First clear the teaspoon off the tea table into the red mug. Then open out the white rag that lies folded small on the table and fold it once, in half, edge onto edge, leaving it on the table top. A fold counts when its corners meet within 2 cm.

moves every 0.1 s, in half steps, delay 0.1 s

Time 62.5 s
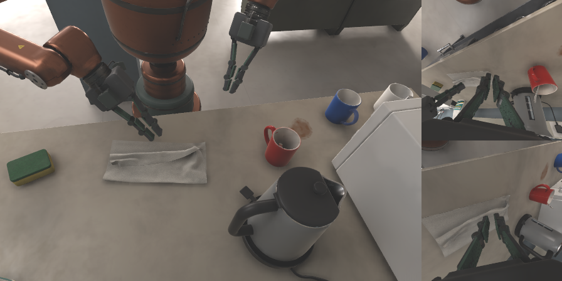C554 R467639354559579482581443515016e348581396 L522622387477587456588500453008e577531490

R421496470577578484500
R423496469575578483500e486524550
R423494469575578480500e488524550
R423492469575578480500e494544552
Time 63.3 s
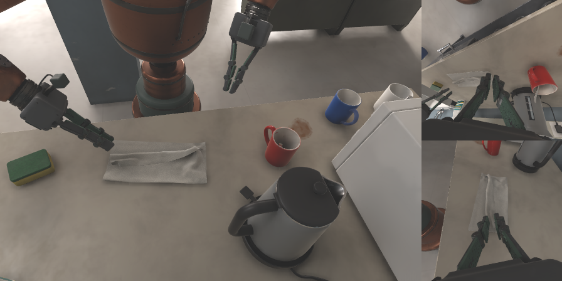C554 R439637343568573496524473407016e344595416 L522622387477587456588500453008e577531490

R432530474549552480500
R455530482530532488500
hold
hold
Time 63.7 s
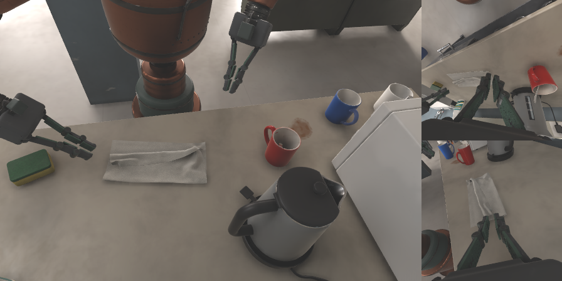C554 R428641338575566495493500400016e343598422 L522622387477587456588500453008e577531490

hold
hold
R511500499525508507529 L471510466499500502532
R522502495549514516500 L442522431496500502500
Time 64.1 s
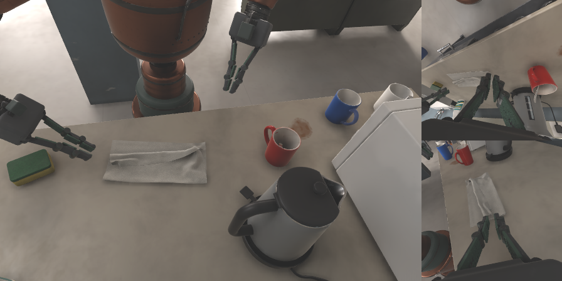C554 R428641339574567496491504400017e343597420 L521622386477587456588500453009e576531488

R532504492564522526500 L421532404495500503500e443546408
R532506489565526531500 L419534397e431544407
R533502493560532537500 L419530399493500502500e427548411
R532500495553536542500e536442401 L418530404493500502500e425550417
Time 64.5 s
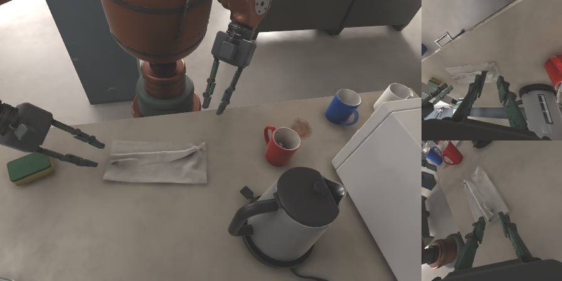C554 R433642337564576513476535409043e345586405 L509628370475586455588501453037e568537476

R533502493547540547500e542444406 L419530402492500504500e417552424
R532504492541542548500e548434408 L419532399493498502500
R530502491533546552500e550418412 L419530399493498502500
R531502494524550553500e555436421 L421532404492498501500
